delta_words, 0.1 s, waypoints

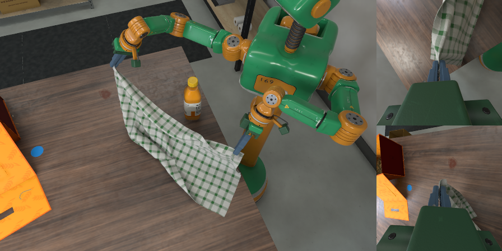R -280 739 727, -55 82 14, 80 48 35, 3. L 159 805 400, -35 89 -29, 23 38 90, 3. Camera 1043, 0 85 52, 100 0 0

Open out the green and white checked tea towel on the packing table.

R right 4 up 71 away 53 tipaway 7 ccw 4 tipleft 8 open 3 L right 2 up 103 away 11 tipnear 6 cw 13 tipleft 2 open 3
